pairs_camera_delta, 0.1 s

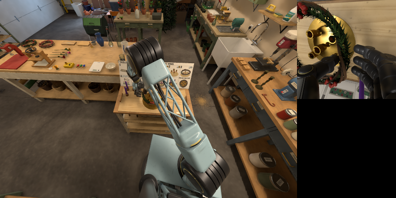R -62 -61 1041, 24 57 79, -97 7 25, 32, tips 0 -29 175, 30 25 177, 0 27 177, -30 24 177. Camera 965, 0 -56 -83

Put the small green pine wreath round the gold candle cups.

position x=+0 y=+3 z=+3 rotation rx=+0.3 ry=-0.9 rz=-1.4 grip=-15 thumb thumb_x=+0 thumb_y=+23 thumb_z=-8 index index_x=+0 index_y=-11 index_z=-3 middle middle_x=+0 middle_y=-12 middle_z=-3 ring ring_x=+0 ring_y=-10 ring_z=-3
